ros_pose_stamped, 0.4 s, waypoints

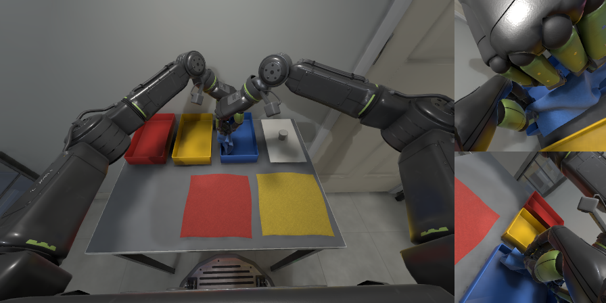R 493 -18 109, 10 0 -99, 0 100 0, 0, tips 17 47 119, 21 58 124, 5 38 121, -12 47 122, -28 50 109. L 608 -19 77, 19 0 -98, 0 100 0, 0, tips 15 -37 124, 22 -49 125, 4 -48 125, -12 -47 122, -28 -49 109. Base. Camera 100 -3 487, 63 -2 -77, -3 -100 0
right_pose: {position: {x: 0.4927, y: -0.0181, z: 0.1086}, orientation: {x: 0.001, y: 0.999, z: 0.000, w: 0.052}}
right_gripper: {position: 0.0000}
right_thumb: {thumb_x: 0.0174, thumb_y: 0.0470, thumb_z: 0.1195}
right_index: {index_x: 0.0208, index_y: 0.0585, index_z: 0.1236}
right_middle: {middle_x: 0.0051, middle_y: 0.0384, middle_z: 0.1207}
right_ring: {ring_x: -0.0124, ring_y: 0.0474, ring_z: 0.1219}
right_little: {little_x: -0.0280, little_y: 0.0495, little_z: 0.1094}
left_pose: {position: {x: 0.6079, y: -0.0186, z: 0.0770}, orientation: {x: -0.002, y: 0.996, z: 0.002, w: 0.093}}
left_gripper: {position: 0.0000}
left_thumb: {thumb_x: 0.0152, thumb_y: -0.0366, thumb_z: 0.1244}
left_index: {index_x: 0.0224, index_y: -0.0488, index_z: 0.1251}
left_middle: {middle_x: 0.0044, middle_y: -0.0477, middle_z: 0.1253}
left_ring: {ring_x: -0.0125, ring_y: -0.0470, ring_z: 0.1221}
left_little: {little_x: -0.0276, little_y: -0.0490, little_z: 0.1093}
base: {forward: 0.0000, left: 0.0000, turn_left: 0.000}

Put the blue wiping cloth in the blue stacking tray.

right_pose: {position: {x: 0.4927, y: -0.0263, z: 0.1047}, orientation: {x: 0.002, y: 0.999, z: -0.001, w: 0.053}}
right_thumb: {thumb_x: 0.0181, thumb_y: 0.0592, thumb_z: 0.1127}
right_index: {index_x: 0.0200, index_y: 0.0487, index_z: 0.1202}
right_middle: {middle_x: 0.0051, middle_y: 0.0386, middle_z: 0.1206}
right_ring: {ring_x: -0.0124, ring_y: 0.0477, ring_z: 0.1211}
right_little: {little_x: -0.0275, little_y: 0.0503, little_z: 0.1094}
left_pose: {position: {x: 0.6081, y: -0.0253, z: 0.0718}, orientation: {x: 0.001, y: 0.995, z: 0.001, w: 0.096}}
left_thumb: {thumb_x: 0.0166, thumb_y: -0.0551, thumb_z: 0.1171}
left_index: {index_x: 0.0200, index_y: -0.0371, index_z: 0.1199}
left_middle: {middle_x: 0.0048, middle_y: -0.0433, middle_z: 0.1230}
left_ring: {ring_x: -0.0125, ring_y: -0.0478, ring_z: 0.1220}
left_little: {little_x: -0.0270, little_y: -0.0485, little_z: 0.1092}
base: {forward: 0.0000, left: -0.0002, turn_left: 0.000}
